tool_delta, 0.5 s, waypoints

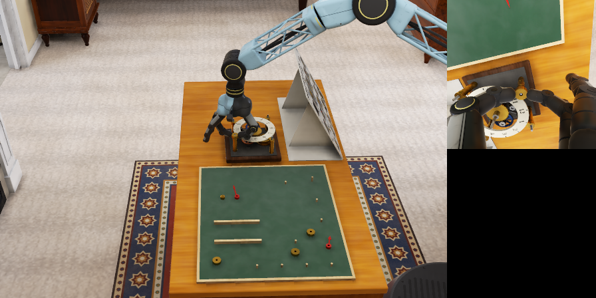R 29 1116 1530, 0 100 0, -97 0 25, 19, tips 0 -23 157, 30 95 176, 0 19 160, -30 94 176. Camera 1205, -1 61 79, 100 1 0

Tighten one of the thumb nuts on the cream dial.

R502500499500500561485t500508497i500500500m500487493r500500500
